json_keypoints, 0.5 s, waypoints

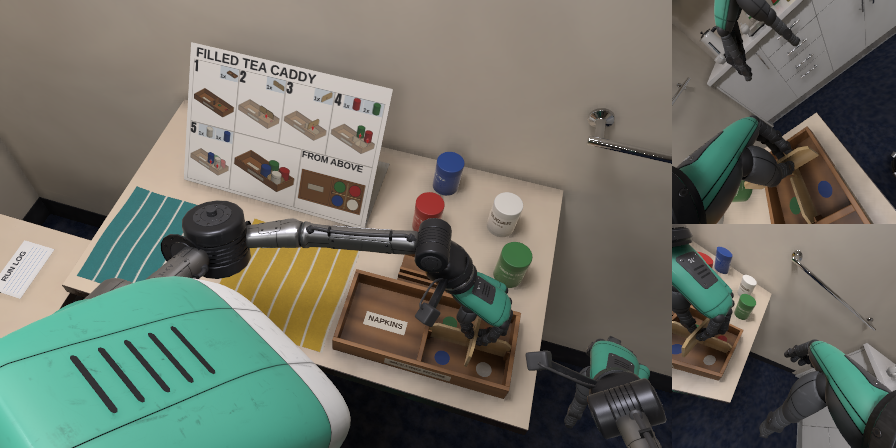R 429 -343 196, 0 0 -100, 100 0 0, 96, tips 15 -12 123, 21 106 124, 4 106 125, -13 107 122, -28 104 102. L 465 -175 116, -3 -1 -100, -20 98 0, 1, tips 15 -37 124, 23 -53 125, 6 -53 125, -10 -43 57, -22 -41 52. Base. Camera -27 -194 1072, 49 29 -82, 51 -86 0
{"right": {"points": [429.0, -343.2, 315.8, 370.9, -343.2, 195.8, 486.9, -343.2, 195.8], "thumb": [14.9, -11.9, 123.1], "index": [21.1, 105.6, 124.2], "middle": [3.9, 106.2, 125.3], "ring": [-12.6, 106.7, 121.6], "little": [-28.2, 104.3, 102.2]}, "left": {"points": [468.6, -173.9, 236.2, 462.5, -164.5, 116.3, 466.8, -185.5, 116.3], "thumb": [15.0, -36.7, 124.4], "index": [23.1, -52.9, 125.1], "middle": [6.0, -53.4, 125.2], "ring": [-9.9, -42.5, 57.2], "little": [-21.6, -41.0, 52.3]}, "base": [0.0, 0.0, 0.000]}

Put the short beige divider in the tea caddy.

{"right": {"points": [428.9, -343.2, 315.9, 370.9, -343.1, 195.9, 486.9, -343.1, 195.8]}, "left": {"points": [468.5, -171.9, 231.5, 464.5, -164.1, 111.4, 469.2, -183.5, 111.7], "thumb": [16.0, -42.8, 122.0], "index": [22.3, -49.3, 123.9], "middle": [6.3, -50.5, 123.4], "ring": [-10.0, -41.9, 57.7], "little": [-21.3, -41.0, 52.3]}}
